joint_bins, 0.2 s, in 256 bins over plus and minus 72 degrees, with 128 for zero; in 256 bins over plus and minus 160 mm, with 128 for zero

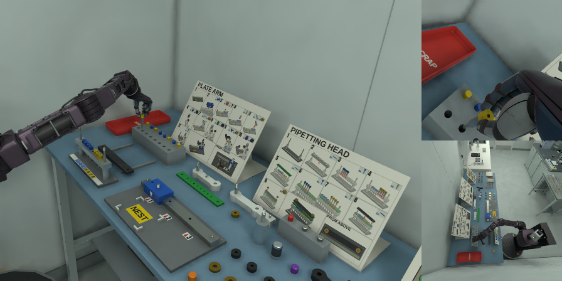R joints 112 12 -111 53 94 -61 39, 681 -50 137, 0 0 -100, 100 5 0, 10, tips 13 27 104, 20 50 106, 6 50 106, -8 34 50, -18 34 45. Torso joints 531. Base. Camera -198 -1293 800, 65 61 -45, 71 -70 7

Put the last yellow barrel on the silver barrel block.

132 133 124 140 128 130 135 0 128 128 128 128 128 128 128 128 128 128 128 128 128 128 128 128 128 128 128
